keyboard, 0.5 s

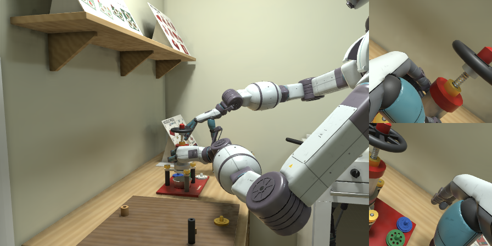R 77 261 1480, -17 98 3, -97 -17 15, 119, tips 21 -14 152, 30 130 154, 6 130 154. L -12 304 1313, -21 35 91, 97 0 22, 42, tips 20 -25 153, 29 -87 154, 5 -88 154. Base. Camera 457, 0 12 99, 100 1 0

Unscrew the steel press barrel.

L> d2 r1 q20 x15
